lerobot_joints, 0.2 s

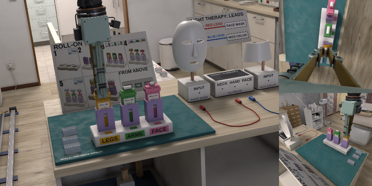R joints 39 34 102 0 44 -39, 623 -476 193, 0 0 -100, 0 -100 0, 26. Torso joints 155. Camera 445 -1718 609, 22 92 -33, 96 -27 -8
{"j1.pos": 38.8, "j2.pos": 33.9, "j3.pos": 102.0, "j4.pos": 0.1, "j5.pos": 44.0, "j6.pos": -38.6, "grip.pos": 15, "t1.pos": 155.0}

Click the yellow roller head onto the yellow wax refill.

{"j1.pos": 38.9, "j2.pos": 34.1, "j3.pos": 102.4, "j4.pos": 0.6, "j5.pos": 43.1, "j6.pos": -39.1, "grip.pos": 9, "t1.pos": 155.0}
